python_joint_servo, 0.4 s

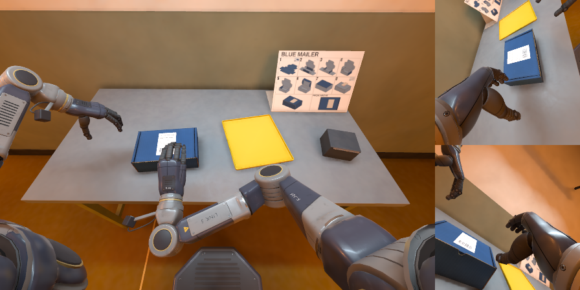R joints -19 48 -97 88 -45 -110 93, 407 146 186, 85 2 -53, 53 7 85, 70, tips 15 4 125, 21 89 126, 4 89 125, -13 90 121, -28 91 109. L joints 63 77 -70 59 97 -88 -66, 523 414 186, -7 7 -99, -50 86 10, 85, tips 15 3 125, 21 -96 125, 4 -97 125, -13 -97 121, -28 -97 106. Torso joints 603. Base. Head 0 53. Camera 108 3 656, 60 0 -80, 0 -100 0
right.servo_j([-0.339, 0.840, -1.698, 1.531, -0.780, -1.914, 1.621])
right.gripper.move(0.070)
right.move_thumb(0.015, 0.004, 0.125)
right.move_index(0.021, 0.089, 0.126)
right.move_middle(0.004, 0.089, 0.125)
right.move_ring(-0.013, 0.090, 0.121)
right.move_little(-0.028, 0.091, 0.109)
left.servo_j([1.096, 1.341, -1.226, 1.023, 1.699, -1.530, -1.144])
left.gripper.move(0.085)
left.move_thumb(0.015, 0.003, 0.125)
left.move_index(0.021, -0.096, 0.125)
left.move_middle(0.004, -0.097, 0.125)
left.move_ring(-0.013, -0.097, 0.121)
left.move_little(-0.028, -0.097, 0.106)
torso.move(0.603)
base.move(0.000, 0.000, 0.000)
head.move(0.001, 0.920)

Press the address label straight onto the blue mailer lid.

right.move_little(-0.027, 0.090, 0.109)
left.servo_j([1.080, 1.364, -1.209, 0.952, 1.702, -1.557, -1.191])
left.move_index(0.021, -0.096, 0.126)
left.move_middle(0.004, -0.097, 0.126)
